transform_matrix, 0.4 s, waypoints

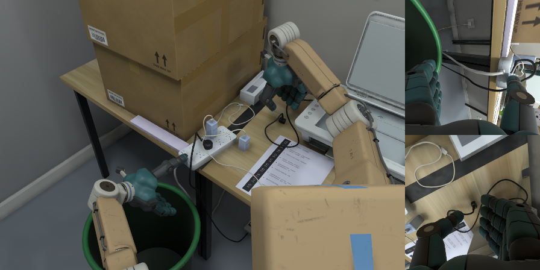R 495 -706 859, -4 -14 -99, -39 -91 15, 37, tips 0 -34 180, 43 29 184, 14 29 184, -14 29 184, -43 29 184. L 624 -264 712, -11 -85 -51, -6 -50 86, 156, tips 0 96 180, 43 -93 183, 14 -93 183, -14 -93 183, -43 -93 183. Camera 67 213 1632, 47 -54 -69, -76 -65 -1
right matrix: 0.921 -0.387 -0.042 0.495 -0.389 -0.910 -0.143 -0.706 0.017 0.148 -0.989 0.859; gripper: 0.037; thumb: 0.000 -0.034 0.180; index: 0.043 0.029 0.184; middle: 0.014 0.029 0.184; ring: -0.014 0.029 0.184; little: -0.043 0.029 0.184
left matrix: 0.992 -0.064 -0.110 0.624 -0.127 -0.505 -0.854 -0.264 -0.001 0.861 -0.509 0.712; gripper: 0.156; thumb: 0.000 0.096 0.180; index: 0.043 -0.093 0.183; middle: 0.014 -0.093 0.183; ring: -0.014 -0.093 0.183; little: -0.043 -0.093 0.183

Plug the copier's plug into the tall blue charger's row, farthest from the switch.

right matrix: 0.796 -0.602 -0.061 0.486 -0.603 -0.782 -0.160 -0.717 0.048 0.164 -0.985 0.823; gripper: 0.029; thumb: 0.000 -0.030 0.180; index: 0.043 0.026 0.184; middle: 0.014 0.026 0.184; ring: -0.014 0.026 0.184; little: -0.043 0.026 0.184
left matrix: 0.992 -0.063 -0.109 0.624 -0.126 -0.512 -0.850 -0.264 -0.002 0.857 -0.516 0.711; thumb: 0.000 0.093 0.182
